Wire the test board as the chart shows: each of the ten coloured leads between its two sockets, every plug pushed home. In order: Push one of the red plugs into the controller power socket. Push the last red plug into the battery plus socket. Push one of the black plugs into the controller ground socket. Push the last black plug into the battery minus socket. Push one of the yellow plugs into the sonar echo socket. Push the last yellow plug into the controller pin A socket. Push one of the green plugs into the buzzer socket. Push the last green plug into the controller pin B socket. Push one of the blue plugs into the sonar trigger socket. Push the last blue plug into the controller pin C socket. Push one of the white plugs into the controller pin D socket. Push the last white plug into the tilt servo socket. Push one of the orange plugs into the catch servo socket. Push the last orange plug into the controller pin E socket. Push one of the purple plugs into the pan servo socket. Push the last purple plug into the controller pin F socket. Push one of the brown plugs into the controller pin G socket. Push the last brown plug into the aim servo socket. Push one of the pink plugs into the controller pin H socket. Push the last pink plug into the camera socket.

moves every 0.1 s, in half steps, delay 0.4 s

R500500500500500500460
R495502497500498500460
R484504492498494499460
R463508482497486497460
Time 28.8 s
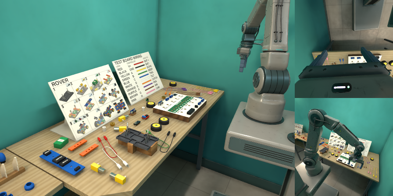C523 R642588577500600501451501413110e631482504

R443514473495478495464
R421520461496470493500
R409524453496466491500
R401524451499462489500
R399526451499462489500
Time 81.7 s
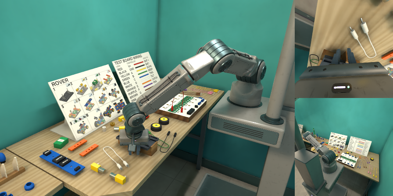C523 R488648451498594533400500494021e561543447

R512416509496476499500
R515420512494468498500
R519426515492464498500
R518430517491460496500
R518430517493460496500
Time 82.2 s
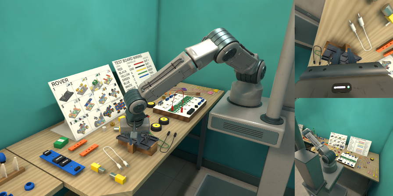C523 R489634452497595531401500489021e564532449

R518430517493460496500
R520428518493460496500
R518428517493460494500
R519430515493462494500
R518432517494462492500
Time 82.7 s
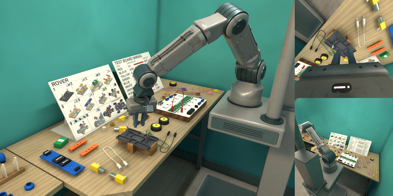C523 R493615455490597523409500458021e572512459

R520430518494460492500
R520430518494460492500
R520432518494460492500
R523440523496460493500
R530452529496460493500
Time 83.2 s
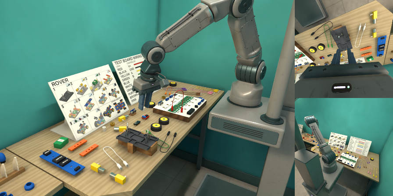C523 R498597460487598513429500430021e579497473

R538468535496462491500
R547482541496462491500
R552492547498460491500
R555498550498460491500
R553502549498460491500
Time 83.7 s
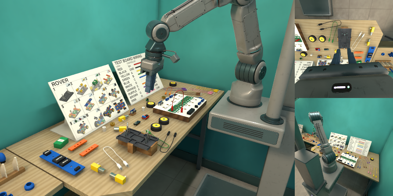C523 R505580466490599504462500408021e588487489

R550508546499460489500
R543522540501460490500
R537536533503462490500
R529552524502462492500
R523562521502460492500e476510488
